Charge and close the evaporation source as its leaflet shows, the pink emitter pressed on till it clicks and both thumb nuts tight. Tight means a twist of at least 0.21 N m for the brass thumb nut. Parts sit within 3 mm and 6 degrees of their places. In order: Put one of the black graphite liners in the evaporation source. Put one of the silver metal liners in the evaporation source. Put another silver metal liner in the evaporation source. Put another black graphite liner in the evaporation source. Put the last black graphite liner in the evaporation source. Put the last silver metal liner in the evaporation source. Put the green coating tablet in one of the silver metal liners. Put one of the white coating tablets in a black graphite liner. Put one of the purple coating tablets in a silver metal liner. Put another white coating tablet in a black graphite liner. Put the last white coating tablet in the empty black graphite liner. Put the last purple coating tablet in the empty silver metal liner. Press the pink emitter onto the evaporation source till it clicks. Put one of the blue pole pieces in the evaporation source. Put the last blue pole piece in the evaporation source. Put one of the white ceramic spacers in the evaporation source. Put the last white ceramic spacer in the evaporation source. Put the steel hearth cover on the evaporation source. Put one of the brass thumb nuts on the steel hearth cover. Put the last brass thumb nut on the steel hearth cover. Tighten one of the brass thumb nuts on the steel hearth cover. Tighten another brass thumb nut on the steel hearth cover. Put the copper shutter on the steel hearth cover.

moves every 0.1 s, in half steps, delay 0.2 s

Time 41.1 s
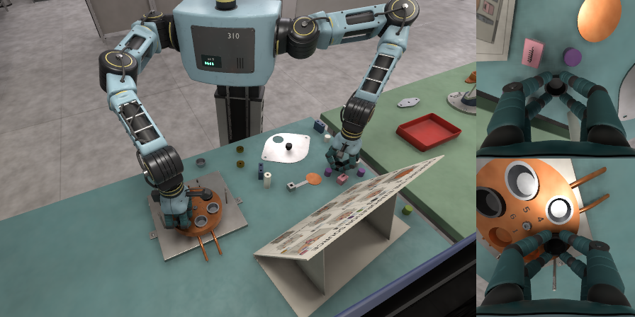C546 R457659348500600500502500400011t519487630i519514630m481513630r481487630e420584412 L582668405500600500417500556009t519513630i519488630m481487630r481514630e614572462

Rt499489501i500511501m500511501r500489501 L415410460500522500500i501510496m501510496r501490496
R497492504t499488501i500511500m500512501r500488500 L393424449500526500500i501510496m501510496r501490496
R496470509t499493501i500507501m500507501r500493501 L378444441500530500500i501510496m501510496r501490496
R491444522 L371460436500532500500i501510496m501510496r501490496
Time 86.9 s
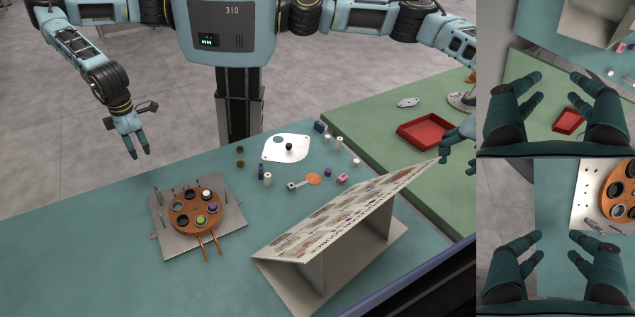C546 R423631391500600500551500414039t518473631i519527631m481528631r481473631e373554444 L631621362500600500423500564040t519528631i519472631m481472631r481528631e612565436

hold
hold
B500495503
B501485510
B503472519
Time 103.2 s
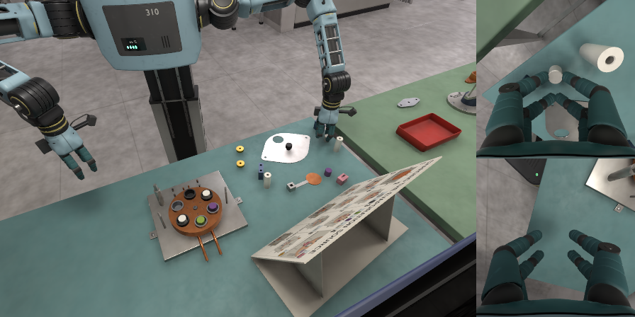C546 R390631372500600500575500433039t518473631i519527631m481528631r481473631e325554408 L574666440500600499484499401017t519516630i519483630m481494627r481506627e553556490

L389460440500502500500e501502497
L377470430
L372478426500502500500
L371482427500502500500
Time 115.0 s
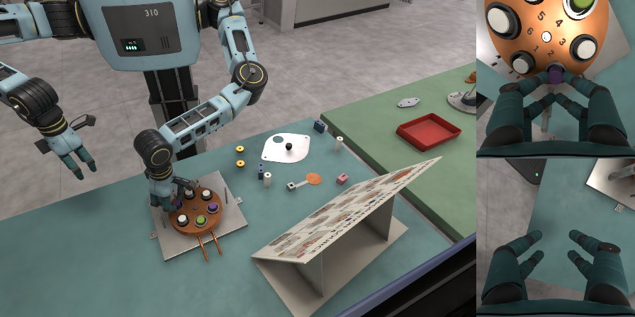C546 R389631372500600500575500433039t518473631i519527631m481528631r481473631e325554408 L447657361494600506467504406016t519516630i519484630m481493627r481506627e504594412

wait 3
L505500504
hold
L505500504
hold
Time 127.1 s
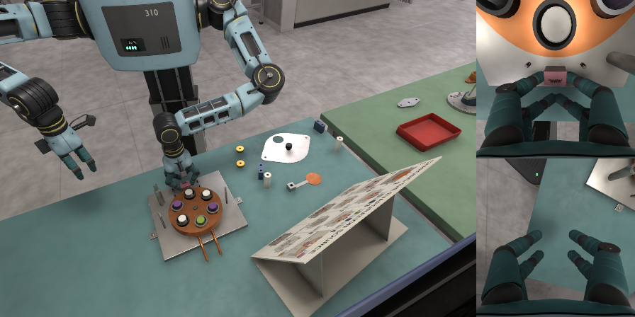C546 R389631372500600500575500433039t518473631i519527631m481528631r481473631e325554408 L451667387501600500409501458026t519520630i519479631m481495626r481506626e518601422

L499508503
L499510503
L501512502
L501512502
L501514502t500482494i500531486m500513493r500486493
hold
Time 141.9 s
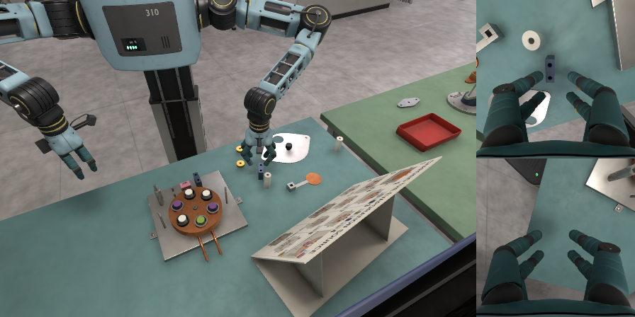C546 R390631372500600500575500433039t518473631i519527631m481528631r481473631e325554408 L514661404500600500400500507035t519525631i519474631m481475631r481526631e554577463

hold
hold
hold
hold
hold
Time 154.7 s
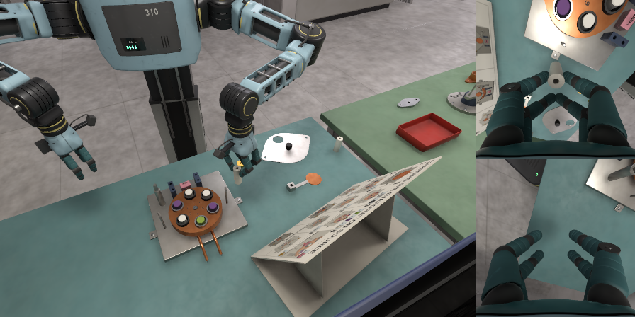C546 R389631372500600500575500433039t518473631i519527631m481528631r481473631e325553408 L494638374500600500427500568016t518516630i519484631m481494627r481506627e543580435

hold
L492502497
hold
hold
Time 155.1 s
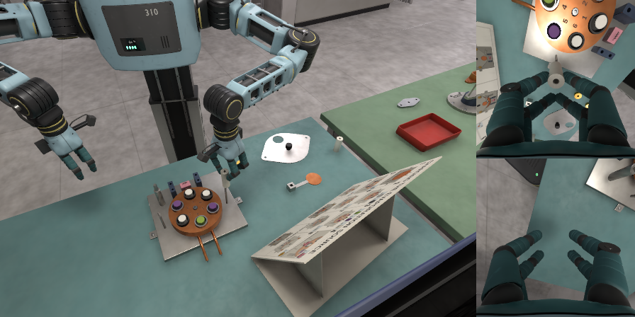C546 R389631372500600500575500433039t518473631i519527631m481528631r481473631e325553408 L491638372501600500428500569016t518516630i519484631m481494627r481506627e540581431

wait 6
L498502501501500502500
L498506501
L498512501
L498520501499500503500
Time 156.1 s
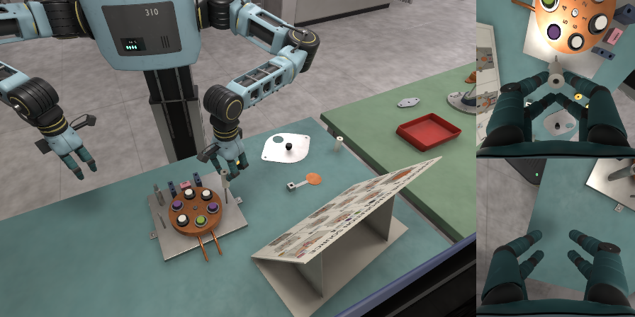C546 R389631372500600500575500433039t518473631i519527631m481528631r481473631e325553408 L490638372500600500428500569016t518516630i519484631m481494627r481506627e539581431

L499534503
L499546503
L499560503
L499570503
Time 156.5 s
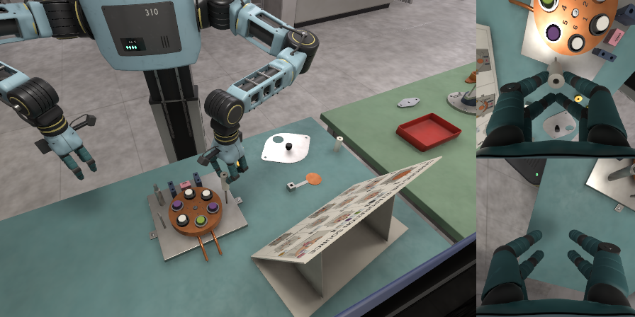C546 R389631372500600500575500433039t518473631i519527631m481528631r481473631e325553408 L490643372499600501428499569016t518516630i519484631m481494627r481506627e539583431

L499572503
L499566503
L499552503
L501538502
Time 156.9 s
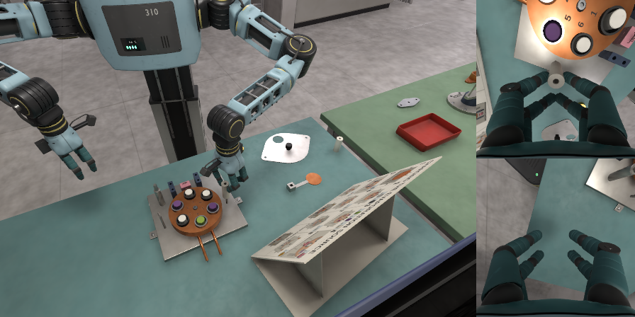C546 R389631372500600500575500433039t518473631i519527631m481528631r481473631e325553408 L490655372499600501428499569016t518516630i519484631m481494627r481506627e537587431

L501522502
L499510503
hold
hold
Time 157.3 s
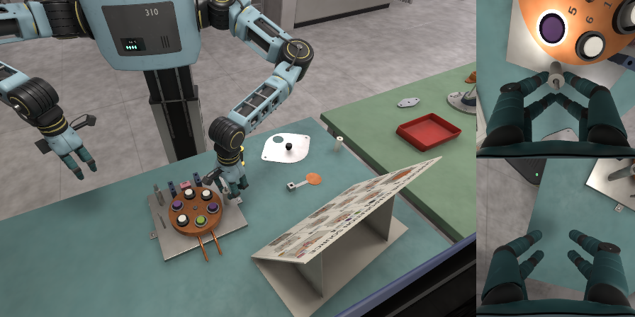C546 R389631372500600500575500433039t518473631i519527631m481528631r481473631e325553408 L490660372499600501428499569016t518517630i519484631m481494627r481506627e537589431

hold
Lt500495498i500508498m500503499r500497499
L501496502t500501500i500501500m500501500r500501500
Lt500502500i500498500m500498500r500502500
L501492502t500504500i500496499m500496500r500504500
L502470504t500510500i500489500m500486502r500514502
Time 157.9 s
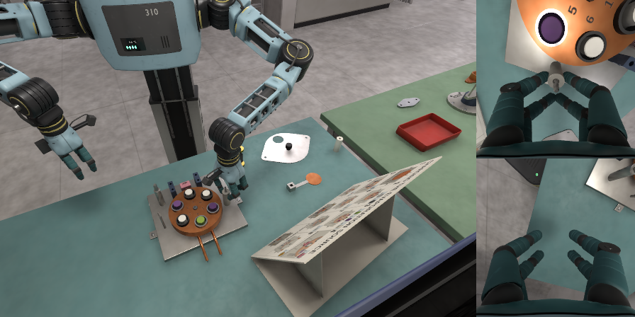C546 R389631372500600500575500433039t518473631i519527631m481528631r481473631e325553408 L490660372499600500428499569018t518518631i519483631m481493628r481507628e537589431

L509444509t500512500i500489500m500483503r500517503
L539434527500494500500t500507501m500484503r500515503
L575442549502486499500r500510501
L603462566502476499500m500494501r500506501
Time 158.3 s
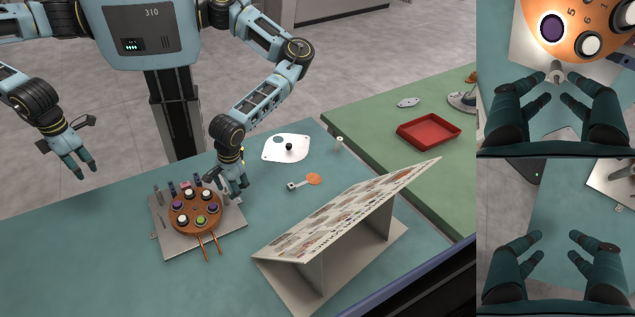C546 R389631372500600500575500433039t518473631i519527631m481528631r481473631e325553408 L491655373499600500428499569039t518529631i519474631m481480630r481521630e539586433

L618480577502468499500
L624492580502462499500m500498500
L625498582502458499500
L625502582502456499500m500499500r500501500
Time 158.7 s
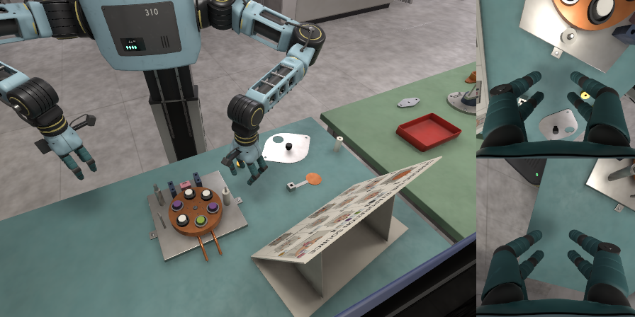C546 R389631372500600500575500433039t518473631i519527631m481528631r481473631e325553408 L507649382499600500419499559042t518529632i519471631m481472631r481528631e550580448

L625502582502456499500
L625502582502456499500
L625502582502456499500
L625502582501456497500
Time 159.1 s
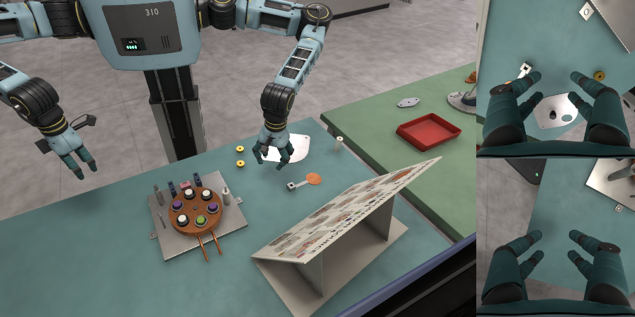C546 R389631372500600500575500433039t518473631i519527631m481528631r481473631e325553408 L527649395499600500407499538042t518529632i519471631m481471631r481529631e555572466

L625502582501456497500
L622500581501456497500
L622500581500456500500e492464563
L622500581499456498500e490474555
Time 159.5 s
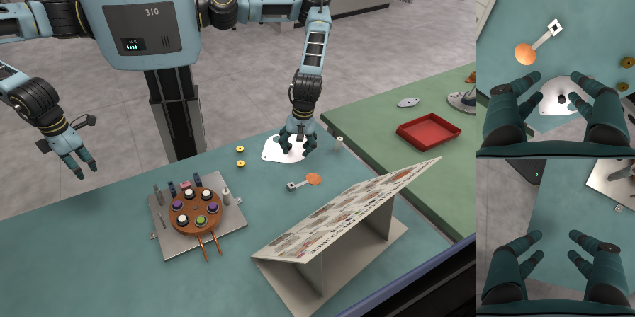C546 R390631372500600500575500433039t518473631i519527631m481528631r481473631e325553408 L550650410499600500401499511042t518529632i519471631m481471631r481529631e555563480

L622502581499456498500e490480546
L622508581501458497500
L619512579501462497500
L599522566501472497500
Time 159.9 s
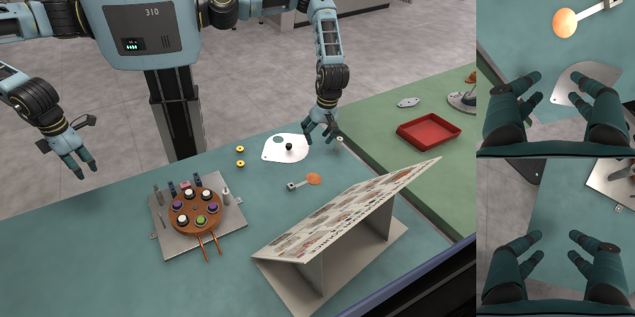C546 R390631373500600500575500433039t518473631i519527631m481528631r481473631e325553408 L570650423499600500401499486042t518529632i519471631m481471631r481529631e553559488

L576530551501480497500
L543526532
L520514517
hold
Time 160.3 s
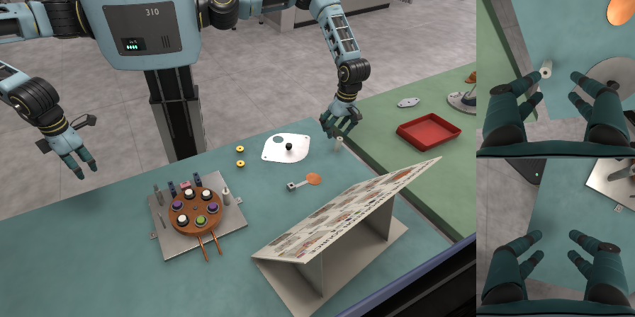C546 R390631373500600500575500433039t518473631i519527631m481528631r481473631e325553408 L584654431500600500404500474042t518529632i519471631m481471631r481529631e553559488

hold
hold
hold
hold
hold
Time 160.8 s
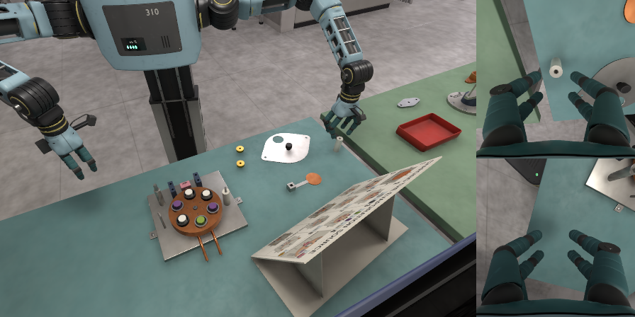C546 R390631372500600500575500433039t518473631i519527631m481528631r481473631e325553408 L585655432500600500404501473042t518529632i519471631m481471631r481529631e553559488

L496498500
hold
hold
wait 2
L498528501498500501500t500487499i500512500m500512500r500488500
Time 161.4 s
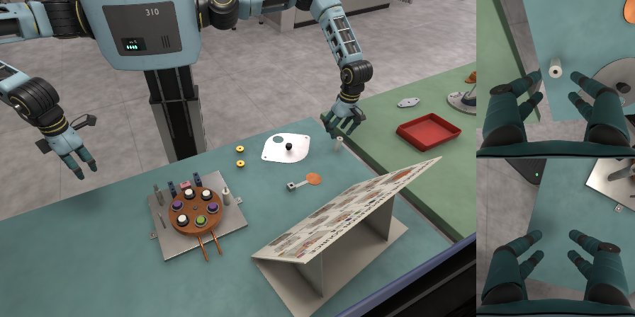C546 R390631372500600500575500433039t518473631i519527631m481528631r481473631e325553408 L585655432500600500404501473042t518529632i519471631m481471631r481529631e553559488

L500554500
L501552502t500488500i500512500m500512500r500488500
L501532502t500495500i500505500m500505500r500495500
Lt500499500i500501500m500501500r500499500
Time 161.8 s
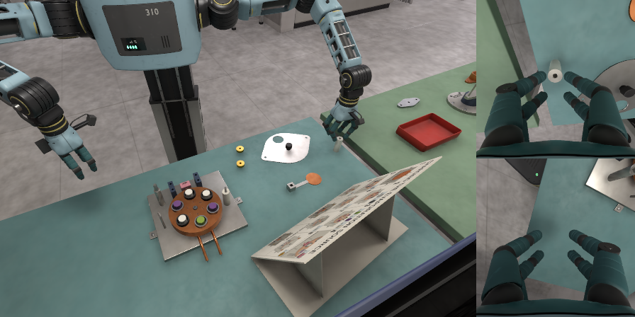C546 R390631372500600500575500433039t518473631i519527631m481528631r481473631e325553408 L585662432500600500404500473020t518517631i519481631m481482631r481518631e554561485

Lt500496498i500507498m500505498r500495498
Lt500493497i500512496m500510496r500490496
Lt500496498i500507497m500505498r500495498
Lt500496499i500508498m500503499r500497499
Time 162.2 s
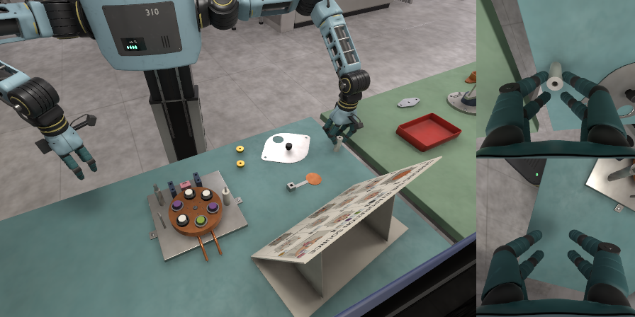C546 R389631373500600500575500433039t518473631i519527631m481528631r481473631e325553408 L585663432500600500404500473016t518516631i519483631m481488630r481513630e554562485

Li500507498
Lt500495499
hold
L496484500
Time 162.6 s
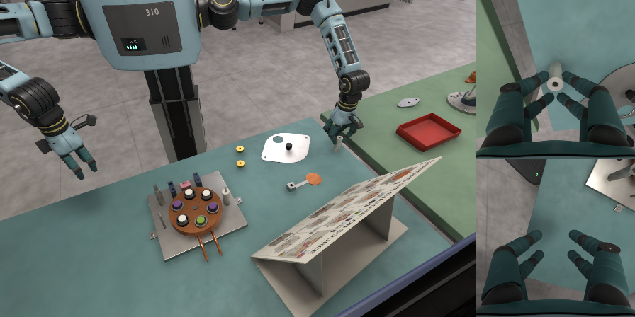C546 R390631372500600500575500433039t518473631i519527631m481528631r481473631e325553408 L585663432500600500404500473016t518516631i519483631m481491628r481510628e554562485

L493462499500498500500
L477434489500494500500
L452414477500488500500
L424408460500482500500i500508497m500501500r500499500
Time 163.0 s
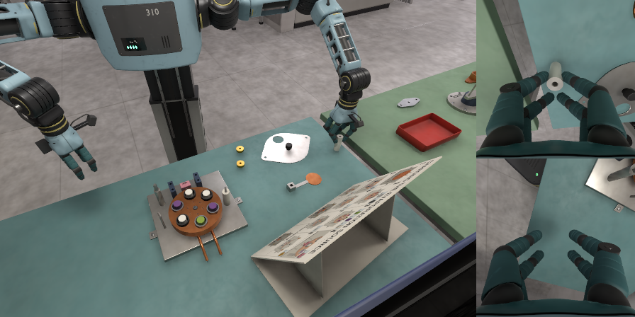C546 R390631372500600500575500433039t518473631i519527631m481528631r481473631e325553408 L584659432500600500404500472016t518515631i519483631m481491628r481510628e554560487

L400418445500476500500t500494498i500510496m500503499r500497499
L385436437501470502500t500493498i500512496m500504499r500496499
L375454431501466502500t500492497i500513495m500505498r500495498e506516486
L372466429499462503500t500491497i500514495m500505498r500495498e510524470
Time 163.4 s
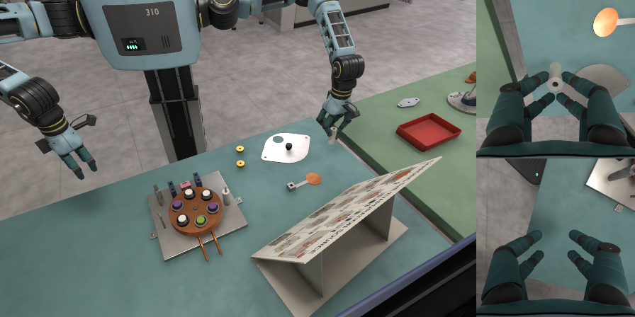C546 R389631372500600500575500433039t518473631i519527631m481528631r481473631e325553408 L568645422500600500409500458015t518515631i519484631m481493628r481507628e553556490

L369474428498462501500t500490496i500515494m500506497r500494497
L367482429500462500500i500516494
L366486427500462500500i500515494m500505498r500495498
L366488427500462500500
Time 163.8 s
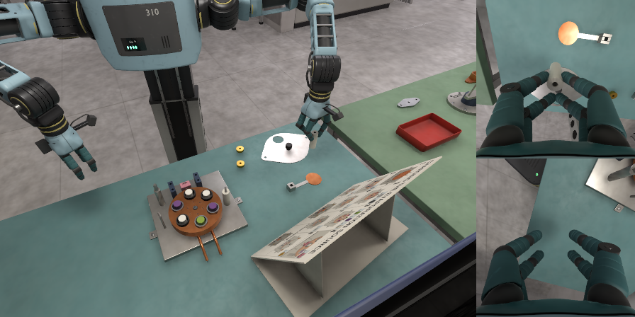C546 R390631372500600500575500433039t518473631i519527631m481528631r481473631e325553408 L550641412500600500419500442015t518515631i519484631m481494627r481506627e554560484

L366488427498462501500
L367488429498462501500
L367488429498462501500
L367488429498462501500
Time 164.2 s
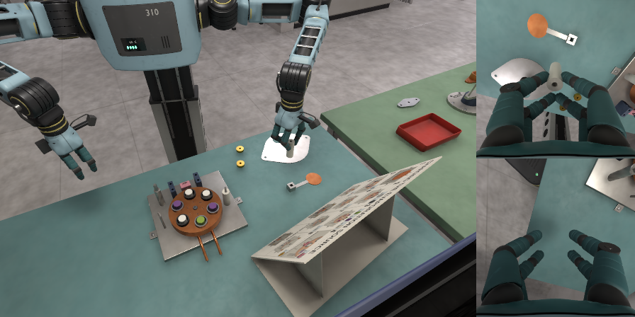C546 R390631372500600500575500433039t518473631i519527631m481528631r481473631e325553408 L529640399501600500433500426015t518514630i519484631m481494628r481506628e555569470

L367488429498462501500e464552377
L366490427498462501500e454544375
L366490427500462500500
L367488429500462500500
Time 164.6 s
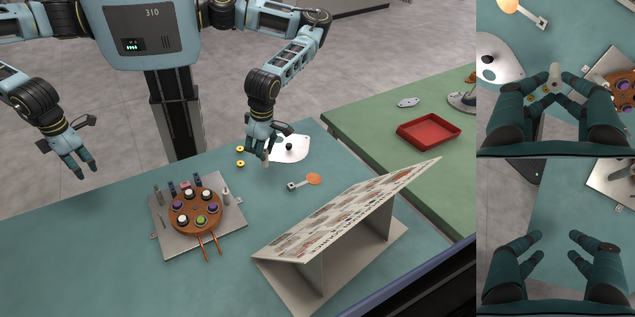C546 R389631372500600500575500433039t518473631i519527631m481528631r481473631e325553408 L505638386500600500452500412015t518514630i519484631m481494628r481506628e551578450

L367488429498462501500
L367488429498462501500
L367488429498462501500
L367488429498462501500
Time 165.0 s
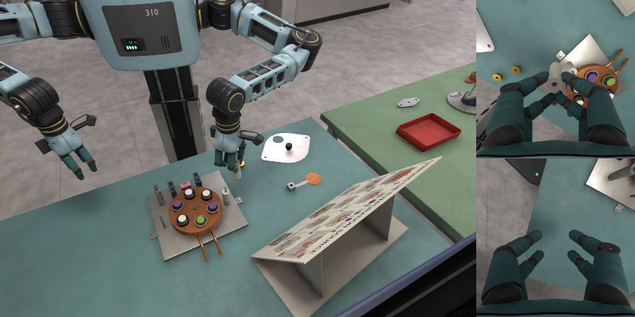C546 R389631372500600500575500433039t518473631i519527631m481528631r481473631e325553408 L486637375500600501469501405015t518514630i519484631m481494628r481506628e539583431

L367490429498464501500
L370490429498464501500
L370490429497464499500
L372492430497468499500t500492497m500504498r500496498
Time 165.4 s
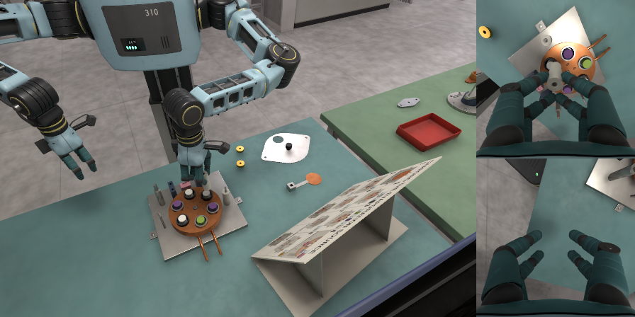C546 R389631372500600500575500433039t518473631i519527631m481528631r481473631e325553408 L462635361500600501492501400015t518514630i519484631m481494628r481506628e520585415

L375498431497472499500
L391508441496478502500
L417520457496486502500
L448524473496492502500
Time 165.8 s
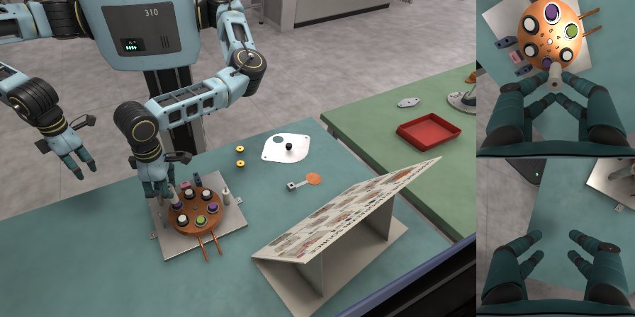C546 R389631372500600500575500433039t518473631i519527631m481528631r481473631e325553408 L444635351501600502507502400015t518515630i519484631m481494628r481506628e497583406

hold
hold
hold
hold
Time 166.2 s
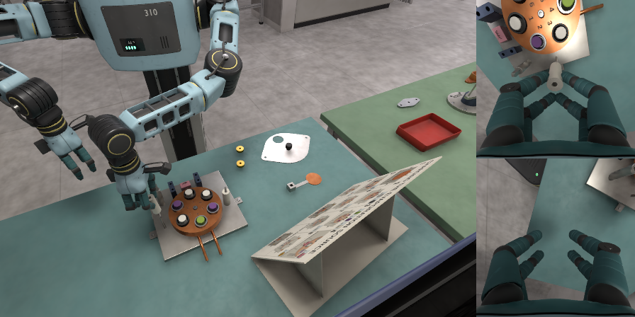C546 R389631372500600500575500433039t518473631i519527631m481528631r481473631e325553408 L438638347500600501510501401015t518515630i519484631m481494628r481506628e488582405

hold
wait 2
L505498504
L506498504
hold
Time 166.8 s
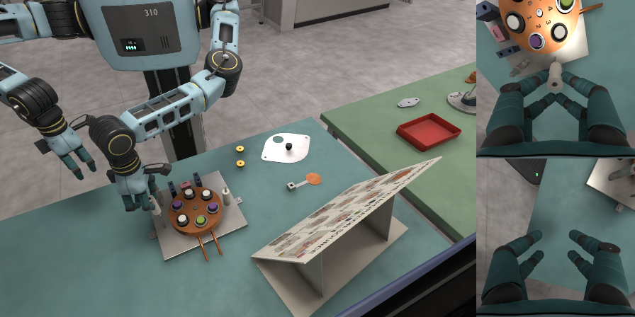C546 R389631372500600500575500433039t518473631i519527631m481528631r481473631e325553408 L438638347500600500510500401015t518515630i519484631m481494628r481506628e488582406

hold
hold
L506502504501500506500
L509504504502500513500
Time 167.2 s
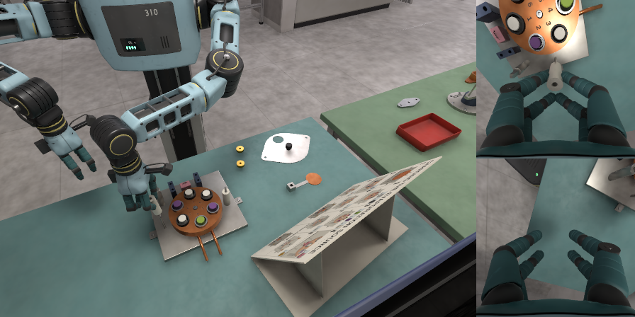C546 R389631372500600500575500433039t518473631i519527631m481528631r481473631e325553408 L438638347500600500510500401015t518515630i519484631m481494628r481506628e488583406

L509510504502500513500
L506516504
L504532503
L502546504
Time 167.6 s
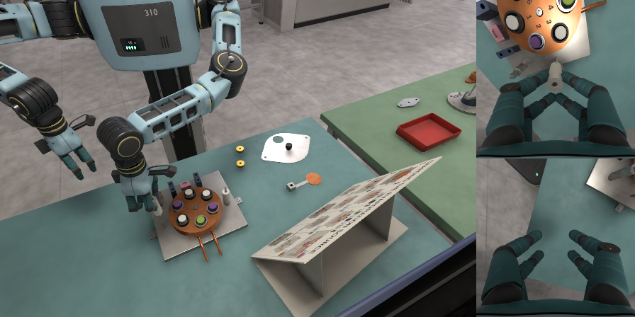C546 R389631372500600500575500433039t518473631i519527631m481528631r481473631e325553408 L439640348494600501510502401015t518515630i519484631m481494628r481506628e491584406

L501560502
L502570504
L504572503
L504564503
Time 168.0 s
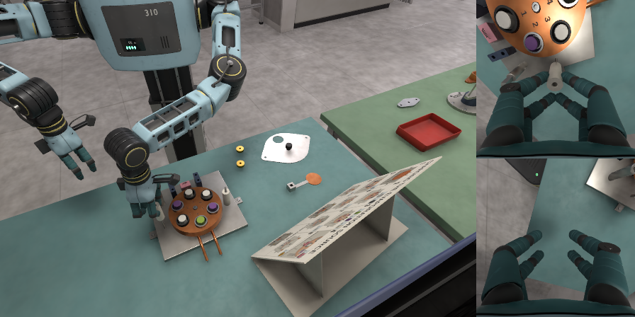C546 R389631372500600500575500433039t518473631i519527631m481528631r481473631e325553408 L439651348494600502510502401015t518515630i519484631m481494628r481506628e489588407

L502552504
L502538504
L502522504
hold
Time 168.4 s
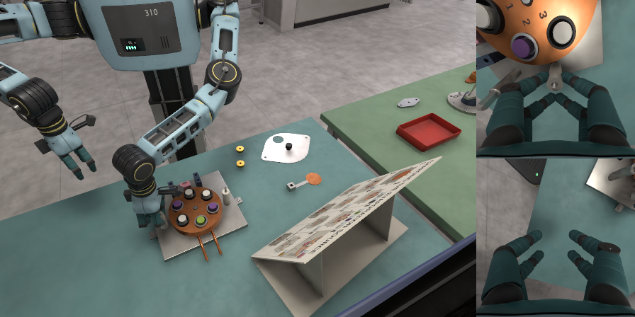C546 R389631372500600500575500433039t518473631i519527631m481528631r481473631e325553408 L439659347494600502510502401015t518515630i519484631m481494628r481506628e487591408

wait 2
Lt500494498i500511496m500503499r500497499
Lt500498500i500504499m500501500r500499500
Lt500501500i500499500m500499500r500501500
L502492504t500503500i500497500m500497500r500503500
L502468504t500505500i500495500m500495500r500505500
L508442507t500515500i500485500m500482502r500518502
